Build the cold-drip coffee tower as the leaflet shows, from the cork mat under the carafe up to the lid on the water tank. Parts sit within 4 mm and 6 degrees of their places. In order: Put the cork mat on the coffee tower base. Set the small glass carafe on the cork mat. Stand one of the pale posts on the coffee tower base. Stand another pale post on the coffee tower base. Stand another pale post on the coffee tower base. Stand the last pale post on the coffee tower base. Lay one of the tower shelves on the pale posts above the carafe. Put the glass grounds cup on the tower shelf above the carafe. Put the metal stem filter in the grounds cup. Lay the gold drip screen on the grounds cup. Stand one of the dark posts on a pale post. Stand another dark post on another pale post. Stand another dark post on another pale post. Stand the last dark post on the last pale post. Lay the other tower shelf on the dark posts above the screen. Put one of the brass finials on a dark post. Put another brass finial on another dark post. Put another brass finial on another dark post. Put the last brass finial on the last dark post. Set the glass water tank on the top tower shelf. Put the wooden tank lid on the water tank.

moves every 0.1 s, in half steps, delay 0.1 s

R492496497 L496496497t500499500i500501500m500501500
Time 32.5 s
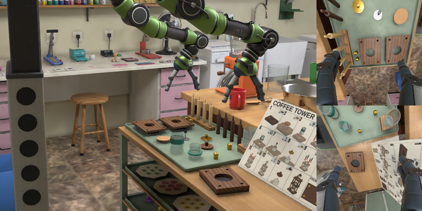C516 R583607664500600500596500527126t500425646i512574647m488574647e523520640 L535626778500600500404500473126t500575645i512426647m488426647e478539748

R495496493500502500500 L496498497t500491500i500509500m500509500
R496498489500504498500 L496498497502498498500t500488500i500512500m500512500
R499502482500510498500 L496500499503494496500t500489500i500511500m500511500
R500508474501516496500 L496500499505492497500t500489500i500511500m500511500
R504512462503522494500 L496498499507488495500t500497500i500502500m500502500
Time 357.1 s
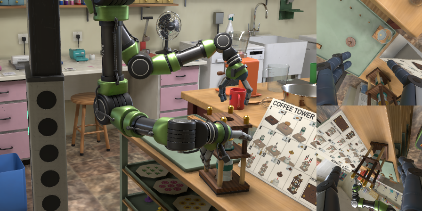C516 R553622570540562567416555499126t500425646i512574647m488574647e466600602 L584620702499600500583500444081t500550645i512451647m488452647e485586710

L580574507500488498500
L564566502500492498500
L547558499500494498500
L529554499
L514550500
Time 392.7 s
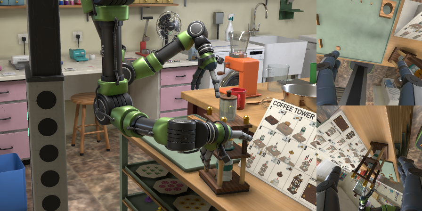C516 R553622570540562567416555499126t500425646i512574647m488574647e466600602 L552608697500600500551500414126t500575645i512426646m488426647e468595710

done
